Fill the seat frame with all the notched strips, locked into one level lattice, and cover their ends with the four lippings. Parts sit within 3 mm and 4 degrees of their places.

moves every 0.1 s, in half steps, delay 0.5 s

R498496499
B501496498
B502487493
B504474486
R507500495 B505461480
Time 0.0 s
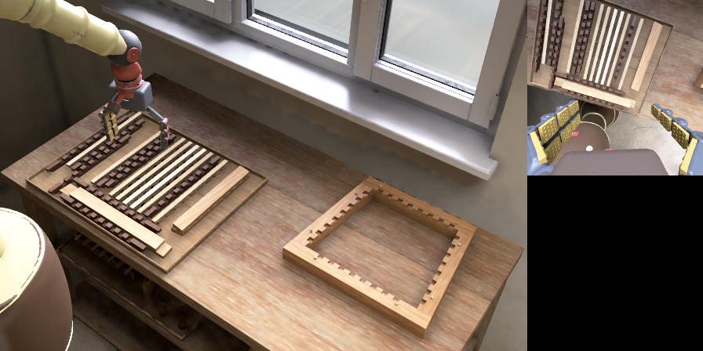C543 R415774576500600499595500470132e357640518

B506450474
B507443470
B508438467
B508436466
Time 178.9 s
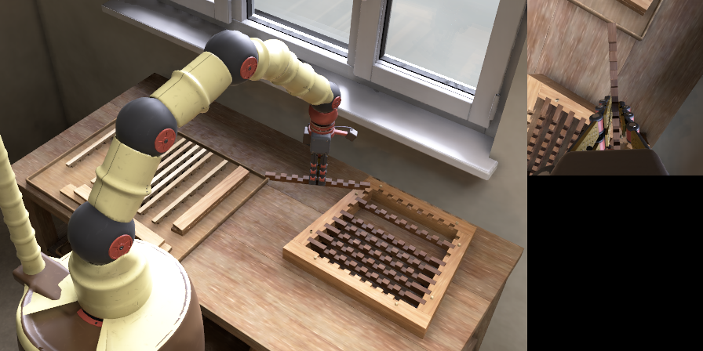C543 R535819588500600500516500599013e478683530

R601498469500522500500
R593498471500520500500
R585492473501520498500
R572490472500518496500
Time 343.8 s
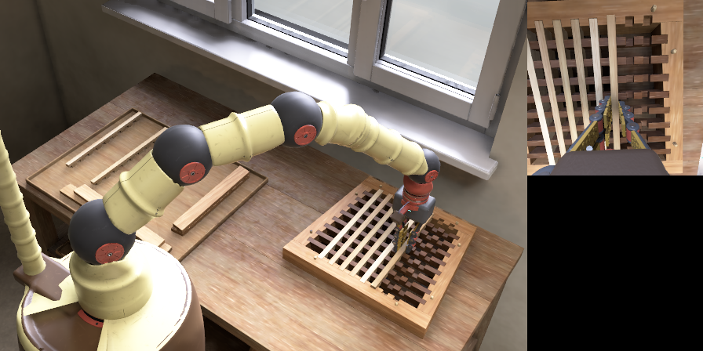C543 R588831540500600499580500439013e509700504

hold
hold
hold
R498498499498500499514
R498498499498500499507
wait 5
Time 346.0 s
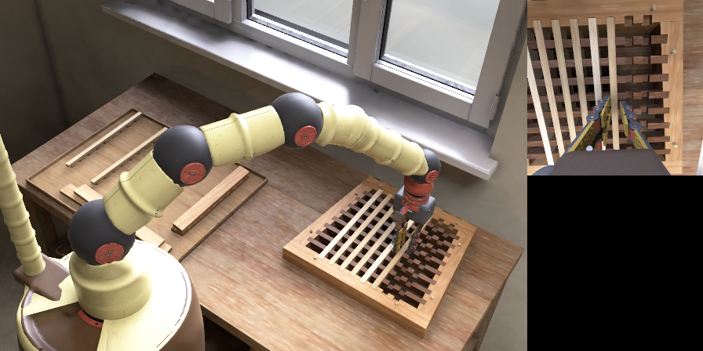C543 R589831539500600499580499439020e509701504

R460458516
R440472528
R424484535
R414494540
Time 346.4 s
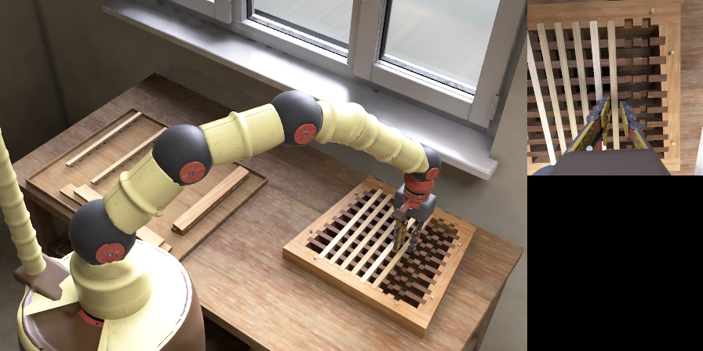C543 R589828540500600499580499439020e509699504

R409498545
R408498546
R408496546
R406492550
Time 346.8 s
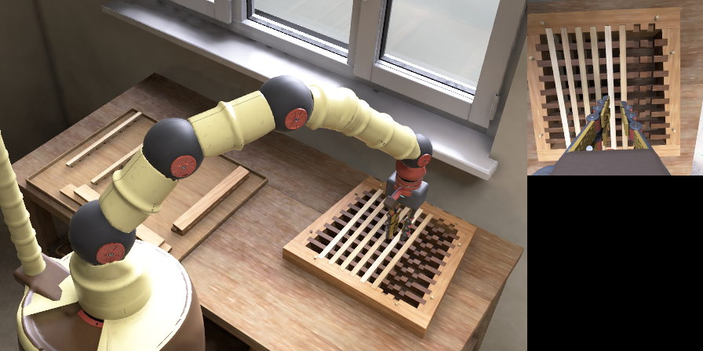C543 R581821543500600499580499439020e503690505

R404490550
R402494549
R403500548
R404500546
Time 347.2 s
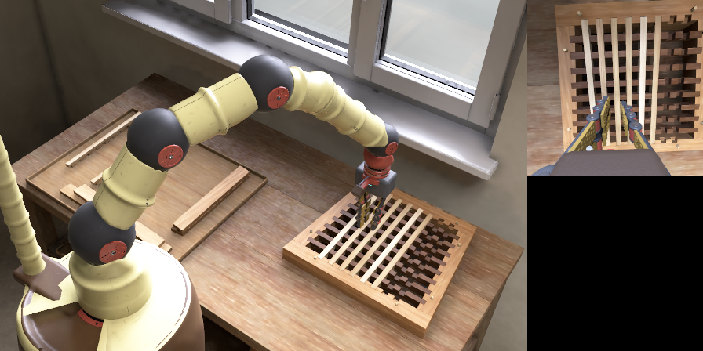C543 R563821552501600499580499439020e494682510

R407498545
R407496545
R407496545
R407492545
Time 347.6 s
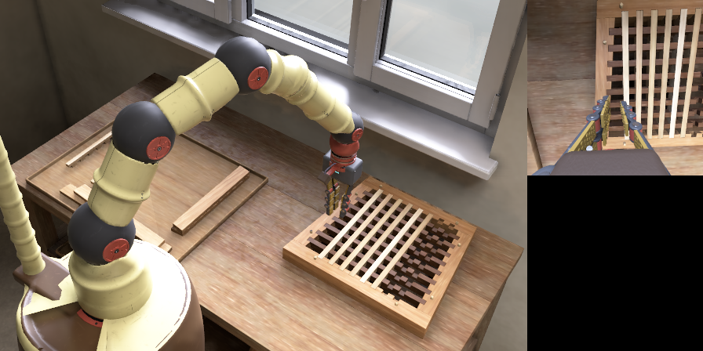C543 R543820563501600499580499439020e483676516

R407490545
R407490548
R409494549
R408498546
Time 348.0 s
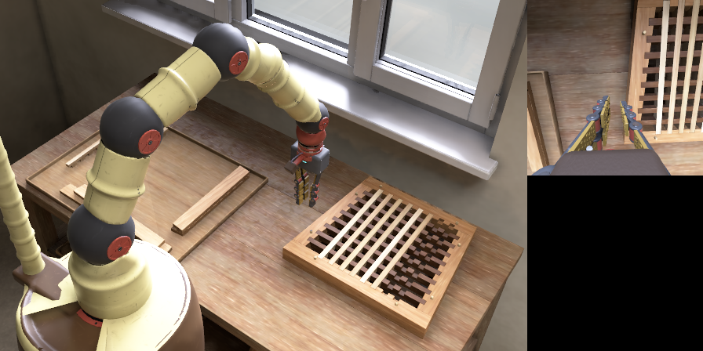C543 R523820573501600499580498439020e473673522

R408498544
R409498545
R408498546
R409496545
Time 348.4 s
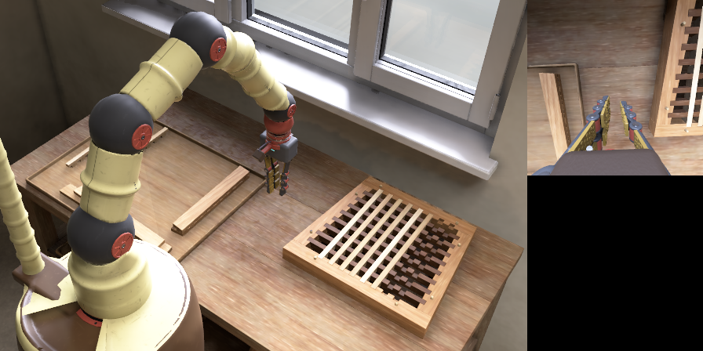C543 R503819584501600499580498439020e462670527

R408492544
R407492545
R407492548
R407494548
